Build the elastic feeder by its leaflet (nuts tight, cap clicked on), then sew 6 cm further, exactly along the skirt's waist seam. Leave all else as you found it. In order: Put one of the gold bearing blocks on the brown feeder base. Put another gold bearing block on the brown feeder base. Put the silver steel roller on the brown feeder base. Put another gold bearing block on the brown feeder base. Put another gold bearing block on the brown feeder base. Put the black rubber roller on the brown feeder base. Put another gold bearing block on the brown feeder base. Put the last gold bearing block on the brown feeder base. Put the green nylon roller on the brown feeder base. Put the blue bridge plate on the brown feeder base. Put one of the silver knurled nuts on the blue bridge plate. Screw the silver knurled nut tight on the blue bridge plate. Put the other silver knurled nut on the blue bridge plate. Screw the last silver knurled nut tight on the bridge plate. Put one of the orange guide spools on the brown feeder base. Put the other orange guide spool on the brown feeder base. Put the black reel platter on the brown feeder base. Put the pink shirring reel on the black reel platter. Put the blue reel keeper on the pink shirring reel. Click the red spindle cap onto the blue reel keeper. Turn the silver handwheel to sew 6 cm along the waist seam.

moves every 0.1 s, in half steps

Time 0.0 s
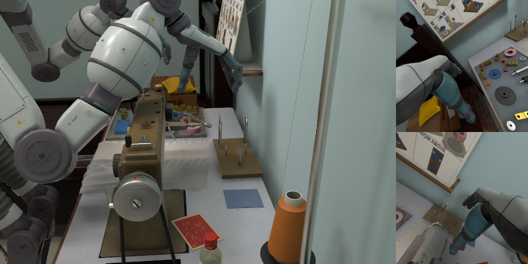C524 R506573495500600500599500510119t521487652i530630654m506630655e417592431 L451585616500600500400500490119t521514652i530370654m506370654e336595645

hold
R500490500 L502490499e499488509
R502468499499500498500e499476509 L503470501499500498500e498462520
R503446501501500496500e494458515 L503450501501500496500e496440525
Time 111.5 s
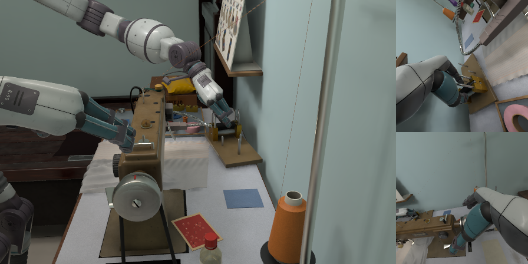C524 R454557385514571569598500480119t521486652i530630654m506630655e330581381 L520613533548588508467510594014t521466653i523418655m509445589e401544622

L489462525502472499500m500500503
L479472545503458501500
L468484576502444499500m500500502
L461492599502434499500t500503500i499497500
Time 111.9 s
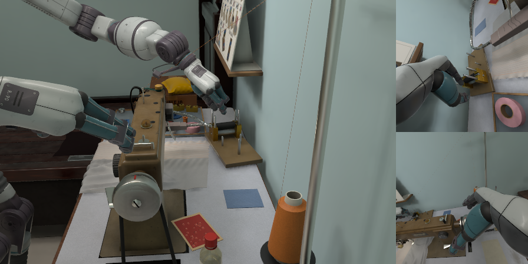C524 R454558385514571569598500480119t521486652i530630654m506630655e330581382 L514608546541588524437508577014t521466653i523418655m509446592e393550626

L455502612504430499500t500507500i499494500
L449504614504430499500t500509500i499491500
L441510608504428501500t500508500i499492500
L432512600506428500500
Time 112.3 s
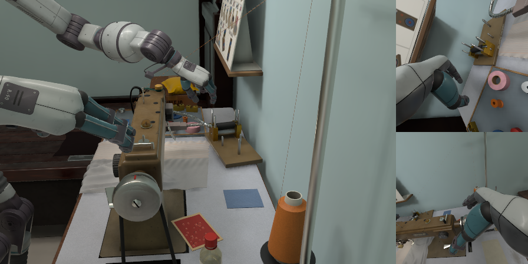C524 R454557385514571569598500480119t521486652i530630654m506630655e330581382 L502609571523588542406508535028t521475653i522408655m509446593e378559630

L422518595507430502500e454528501
L419524594505432503500e458524501
L425528592505436503500e463522497
L435534583505444503500e471520495
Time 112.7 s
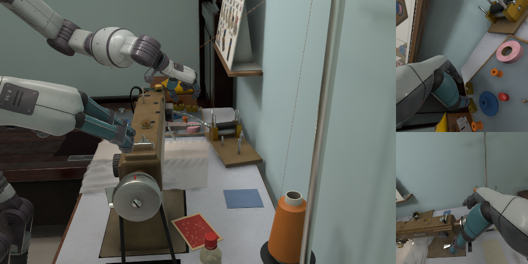C524 R454557385514571569598500480119t521486652i530630654m506630655e329581382 L484614591500587549401507487030t521476653i522407655m509446593e367564631

L457530563505460503500
L475528540503476503500
L490514520
hold
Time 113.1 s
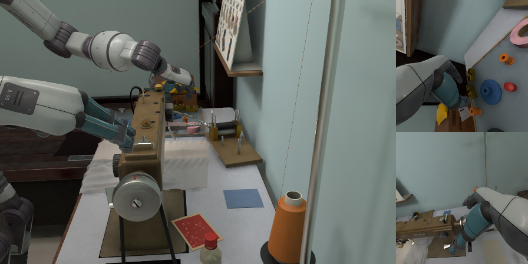C524 R454557385514571569598500480119t521486652i530630654m506630655e330581381 L479618599492587549404506472030t521476653i522407655m509446593e364566631

hold
hold
L498518501501500502500
L497534503
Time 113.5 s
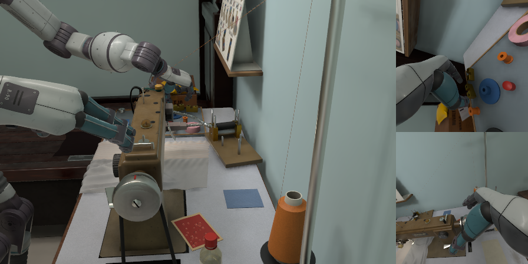C524 R454557385514571569598500480119t521486652i530630654m506630655e330581381 L479620599491586549404505472030t521476653i522407655m509446593e364566630

L497540505
L499534504
L499520503
hold
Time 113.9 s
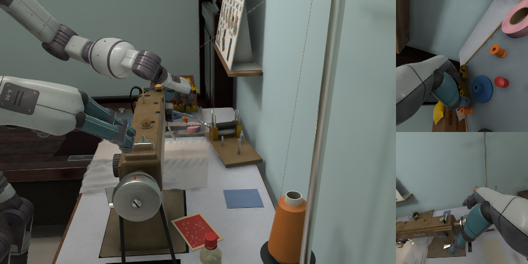C524 R454557385514571569598500480119t521486652i530630654m506630655e330581381 L479626600490586550404505472030t521476653i522407655m509446593e363568629

hold
Lt500497500i500503500
Lt500494500i500506500
hold
Lt501500500i501506500
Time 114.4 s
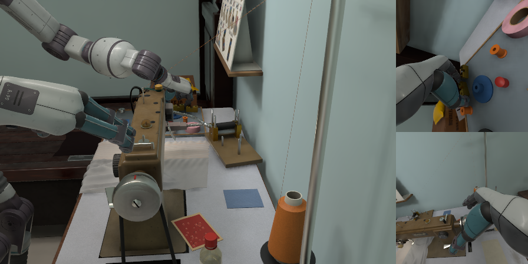C524 R454557385514571569598500480119t521486652i530630654m506630655e330581381 L479626600491586550404505472025t521474653i522410655m509446593e363568629

Lt501495499i501506499
Lt501489498i502511498m500500496
Lt501483497i502515497
Lt501484497i502515497m500500496
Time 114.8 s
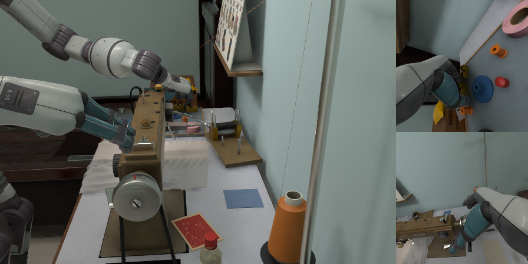C524 R454557385514571569598500480119t521486652i530630654m506630655e330581381 L479626600491586550404506472024t522473653i522412655m509446589e362568629

Lt501484497i502516497m500500496
Lt500489498i501512498m500500496
Lt500493499i501508499m500500496
L500498500m500500496
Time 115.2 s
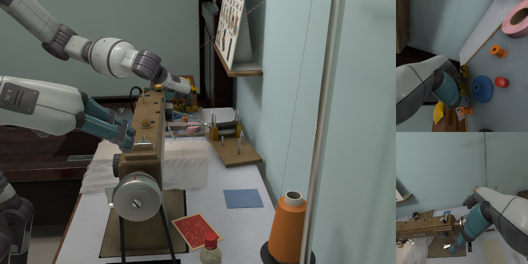C524 R454557385514571569598500480119t521486652i530630654m506630655e330581381 L479626600491586550404506472024t521473653i522411655m509446584e363568629

L500486500m500500496
L503470497500504500500m500500497
L507454489500512500500m500499497e507478521
L512446479501524502500t501491498i501509498
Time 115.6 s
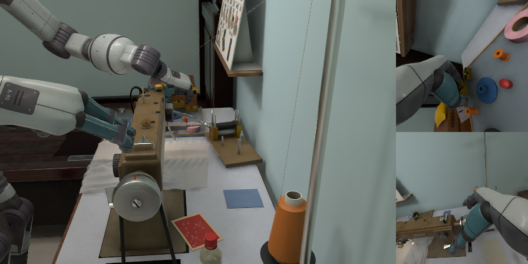C524 R454557385514571569598500480119t521486652i530630654m506630655e330581381 L480620599493586550403506476024t521473653i522411655m509445580e363565631

L519446456501540502500t501490498i501510498m500499499
L526450432500554500500t501488498i502512498
L531452416498562501500t501487498i502513498
L534452406498566501500t501485497i502514497e524464522
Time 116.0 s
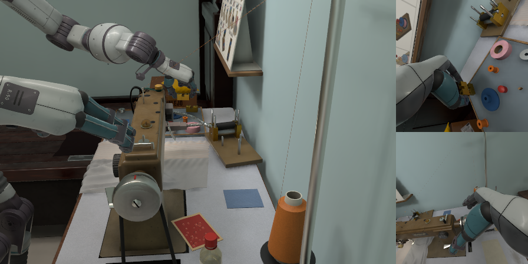C524 R454557385514571569598500480119t521486652i530630654m506630655e330581381 L486609585511586550401505514024t521473653i522412655m509444579e366559636

L536454400497568499500t501484497i502516496e533462517
L535458396498568501500e537464511
L534462392498568501500e546466504
L535464389496568501500
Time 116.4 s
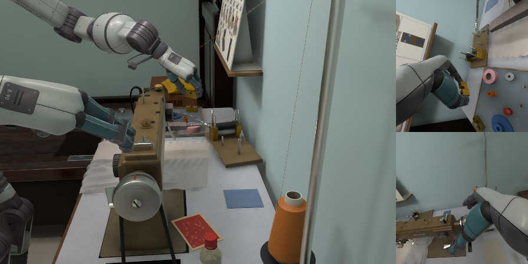C524 R454557385514571569598500480119t521486652i530630654m506630655e330581381 L494600562534585539420504560024t521473653i522412655m509444579e375552638

L534472387496568501500
L538478391496564499500
L546496405496556501500
L554508421496546501500
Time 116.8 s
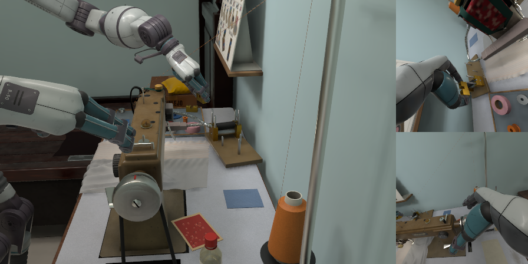C524 R454557385514571569598500480119t521486652i530630654m506630655e330581381 L503596538547586520456504590024t521473653i522412655m509444579e389545633

L547514444496532501500
L531516467498520501500
L515510487498510501500
L503502495
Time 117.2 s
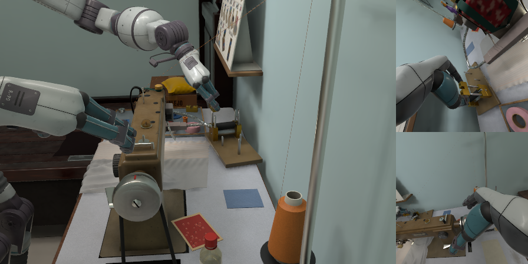C524 R454558385514571569598500480119t521486652i530630654m506630655e330581381 L510599529549586511472504596024t521473653i522412655m509444579e397543628

hold
hold
L503502501
L503506501
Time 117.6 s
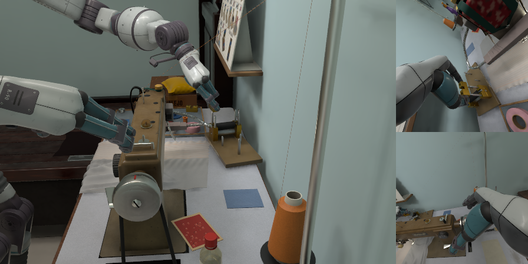C524 R454557385514571569598500480119t521486652i530630654m506630655e330581381 L510599529549586510472505596024t521473653i522412655m509444579e397543628

L501508502
L501508502
L501508502
L500510500
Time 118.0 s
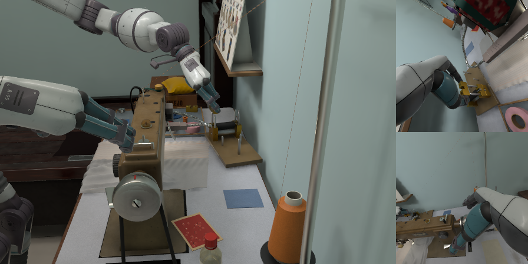C524 R454557385514571569598500480119t521486652i530630654m506630655e330581381 L511601530549586510472505596024t521473653i522412655m509444579e397544627

L500510500
L500508500
L499508498
L497510499
